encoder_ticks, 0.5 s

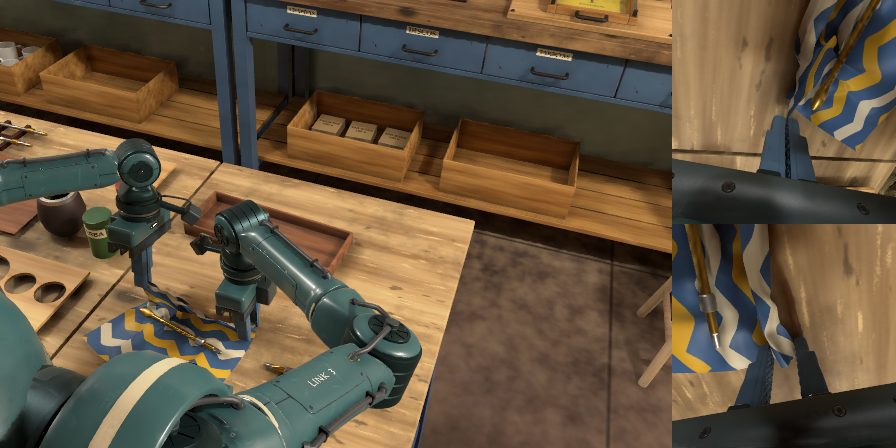R joints 64 21 -78 82 66 -89 -31, 491 -76 15, 0 0 -100, 100 0 0, 23. L joints 70 22 -79 70 81 -94 -43, 505 122 40, -20 0 -98, -98 -1 20, 2. Torso joints 387. Base. Camera -148 -415 816, 74 23 -63, 33 -94 4
2780,2287,1162,2980,2799,1038,1690,23,2850,2302,1145,2849,2966,973,1564,2,387,0,0,2048

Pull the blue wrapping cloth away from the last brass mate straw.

2780,2287,1162,2980,2799,1038,1690,17,2850,2302,1145,2849,2966,973,1564,0,387,0,0,2048
